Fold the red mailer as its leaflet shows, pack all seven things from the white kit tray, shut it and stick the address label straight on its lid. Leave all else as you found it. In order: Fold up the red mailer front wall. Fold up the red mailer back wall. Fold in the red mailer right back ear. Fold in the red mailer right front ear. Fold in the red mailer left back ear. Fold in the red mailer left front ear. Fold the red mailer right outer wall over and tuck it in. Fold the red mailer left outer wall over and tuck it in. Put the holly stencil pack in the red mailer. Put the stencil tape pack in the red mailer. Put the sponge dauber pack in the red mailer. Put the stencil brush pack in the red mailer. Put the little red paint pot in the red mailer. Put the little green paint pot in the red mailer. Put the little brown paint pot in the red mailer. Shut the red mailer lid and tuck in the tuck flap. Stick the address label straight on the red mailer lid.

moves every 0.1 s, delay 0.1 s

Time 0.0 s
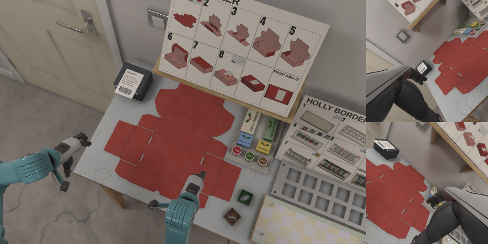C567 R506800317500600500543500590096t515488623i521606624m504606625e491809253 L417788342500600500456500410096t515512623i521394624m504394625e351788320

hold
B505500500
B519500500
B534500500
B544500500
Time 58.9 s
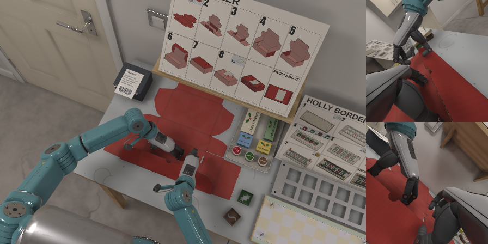C567 R507841352512595530535468588027t516517607i516576607m506544575e526821252 L483848366502600500406502533089t515506624i521402626m504402625e399800344

hold
Rt500500501
hold
hold
hold
hold
hold
Rt500499500
hold
hold
hold
hold
hold
hold
Rt500500499
hold
hold
hold
hold
hold
hold
hold
R501502501
hold
Rt500499500
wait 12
Rt500501500
hold
hold
hold
Rt500499500
hold
hold
hold
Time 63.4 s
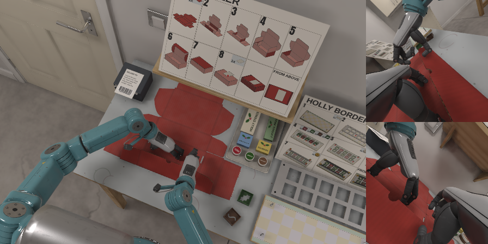C567 R508841352512595530535468588028t516517606i516576607m506544575e526821252 L483848366502600500406502533089t515506624i521402626m504402625e399800344

hold
hold
hold
Rt500501500
hold
hold
hold
hold
hold
hold
Rt500500499
hold
hold
hold
Rt500499500
hold
hold
hold
hold
hold
hold
Rt499500500
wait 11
Rt500499500
hold
hold
hold
hold
Rt501500500
hold
hold
hold
hold
hold
hold
Rt500501500
hold
hold
hold
hold
hold
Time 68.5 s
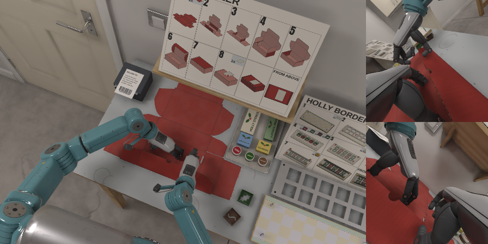C567 R507841352512595530535468588027t516518607i516576607m506544575e526821252 L483848366502600500406502533089t515506624i521402626m504402625e399800344

Rt499500500
hold
R500499498502500499500
R498495492504500498500
R495491485507500497500
R493490481511500496500
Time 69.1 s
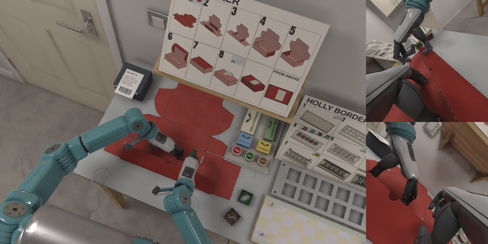C567 R507839350513593534534464587027t516518607i516576607m506544575e526821250 L483848366502600500406502533089t515506624i521402626m504402625e399800344

R492492479513500495500t500499499e500505471
R492495478513500494500
R491498479513500495500
R491502479511500496500t500499500
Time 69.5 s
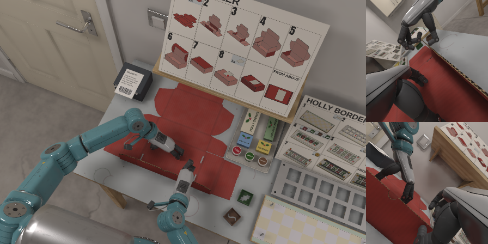C567 R504836341520584550531446579027t516518606i516576607m506544575e525823239 L483848367502600500406502533089t515506624i521402626m504402625e398800344

R493503484507500497500
R496502493
hold
hold
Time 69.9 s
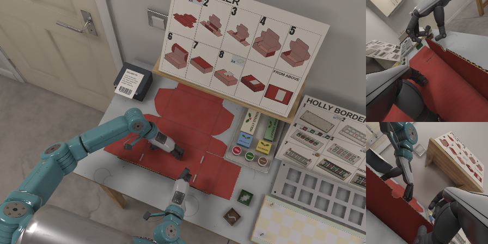C567 R501836336522579557529439573028t516517607i516576607m506544575e524824230 L483848366502600500406502533089t515506624i521402626m504402625e398800344

hold
R500484499
R501470499e506498508
R503470501497495501500
R507479505494490501500
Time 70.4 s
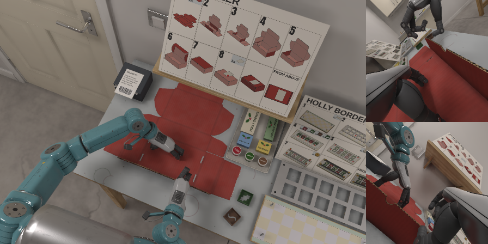C567 R502830336522579557529439573028t516517607i516576607m506544575e524824231 L483848366502600500406502533089t515506624i521402626m504402625e398800344

R512485508492487502500 L497506499
R515488510491487502500 L495505499
R515490513491487502500 L492505499
R515493515491486502500 L489505499
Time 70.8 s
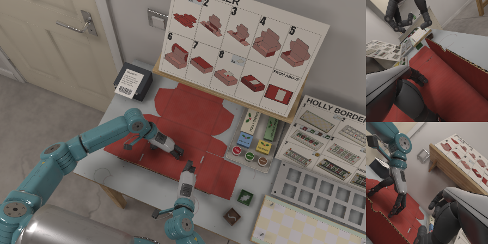C567 R505823339512585551518448583028t516517607i516576607m506544575e537818237 L483848366502600501406502533088t514505624i521402626m504401625e398800344

R513497517492486501500 L487505499
R511500518492486501500 L486505499
R511504520492485500500 L487505499
R511507523493485500500 L488505499
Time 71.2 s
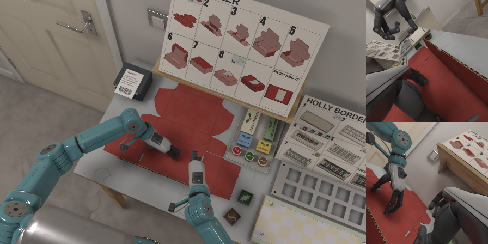C567 R511821345501591541501458591028t516517607i516576607m506544575e549808244 L479848366502600501406501533087t514503624i521402626m504400625e394801344

R512511525493486500500 L490505499
R512514526493486500500 L492504499
R513518528493485500500 L495499500
R512519528494486500500 L497492501500498500500
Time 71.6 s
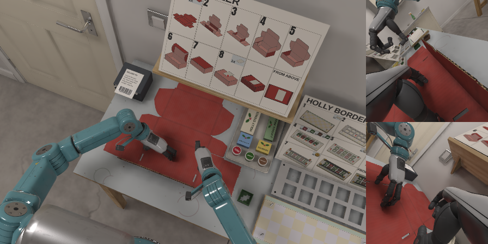C567 R515826355495595531481468593028t516517607i516576607m506544575e555799253 L476848366501600501406501533087t514503624i521402626m504400625e391802344

R508512519496492500500 L500480504500493499500
R503504506499497500500 L503472506500487499500t500502500i500499500
L506474508500483500500
L507481508499483500500
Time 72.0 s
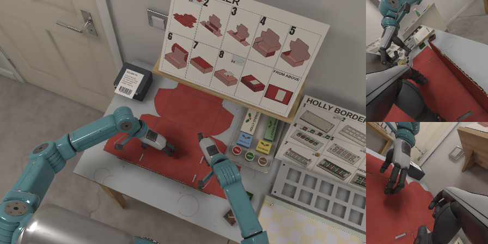C567 R519831363491597524468474591028t516517607i516576607m506544575e555794261 L476841367502600501403502524088t515505624i521401626m504401625e389800345

L505490506499489500500
hold
hold
hold
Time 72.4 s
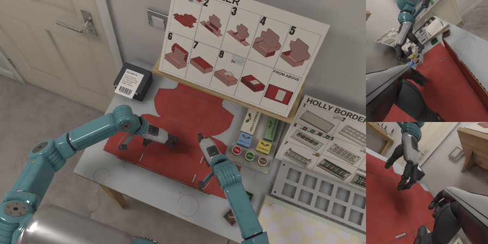C567 R519831362491596525468474591028t516517607i516576607m506544575e555794261 L478836370501600500400501508090t515506624i521401626m504401625e389799346

hold
B501500500
B510500500
R500500501 B524500500
B538500500
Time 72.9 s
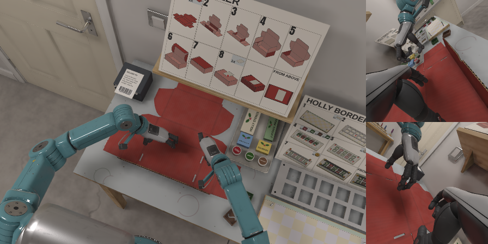C567 R519830364491596525468473591028t516517607i516576607m506544575e556794262 L479836371502600501400502508090t515506624i521401626m504401625e390799347

L502502503500500500500 B545500500
B542500500
B531500501
B514500501
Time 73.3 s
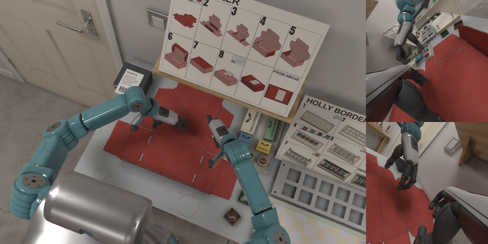C567 R528831382491597524468474591028t516517607i516576607m506544575e564794278 L487836389502600500400502508090t515506624i521401626m504401625e397799363

hold
hold
hold
hold
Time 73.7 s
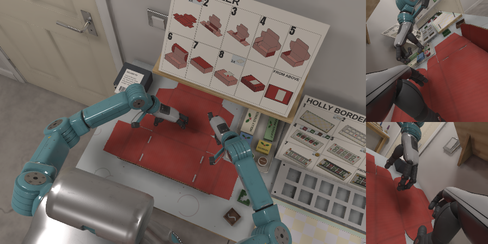C567 R528831383491596525468474591028t516517607i516576607m506544575e565794282 L487836389502600501400502508090t515506624i521401626m504401625e399799366

hold
hold
R506505507499496500500 L507501509500493500500
R513511515499492499500 L515503519500486500500
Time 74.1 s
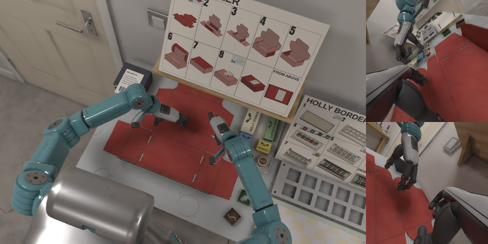C567 R528831383491597524468474591028t516517607i516576607m506544575e565794282 L488836390502600501400502507090t515506624i521401626m504401625e399799366

R514515518499491499500 L520506523500482500500
R512516516499491499500 L520508522500482500500
R509516513499491499500 L521510522500482500500
R508517511499491499500 L521512523500483500500
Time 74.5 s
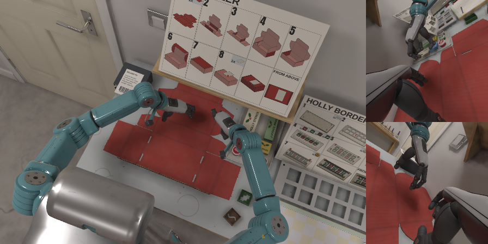C567 R534837390489597521455476586028t516517607i516576607m506544575e563792289 L496839400501600500402501482090t515506624i521401626m504401625e406799366

R506519508499492499500 L522518524500485500500
R504521506499494499500 L522521523501487500500
R501523504500497500500 L514516514501492500500
R499524503 L505510505
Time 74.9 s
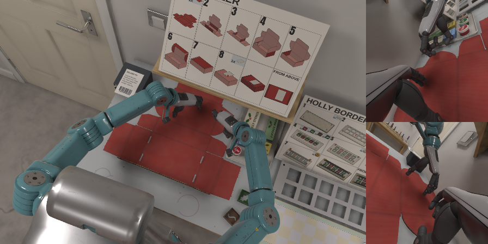C567 R536846393488597519447478582028t516517607i516576607m506544575e557793295 L505846409501600500407501462090t515506624i521401626m504401625e419797365

R499517501 L500506501501499500500
R499508501500500499500 L499506500
R500503501 L500506500
R500502501 L500506499
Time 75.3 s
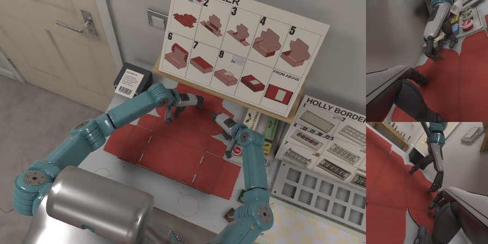C567 R535852394488597519446478581028t516517607i516576607m506544575e554795297 L505848410501600501408501461090t515506624i521401626m504401625e421797364

R500502501 L499506499t500499500m500499501
Rt500501500 Lm500498501
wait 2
R499501502
R498501504 Lt500498501m501497501
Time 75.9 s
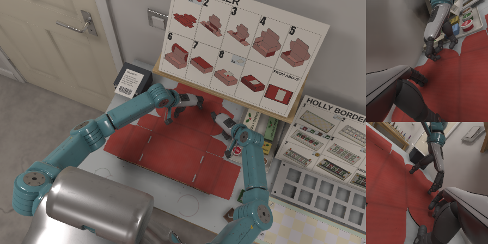C567 R535852394488597519446478581027t516518606i516576607m506544575e553795298 L505848410502600502408502461090t515507624i521401626m504402625e421798363

R497501505
R496501506
Rt500501499
Lt501498500m501497500
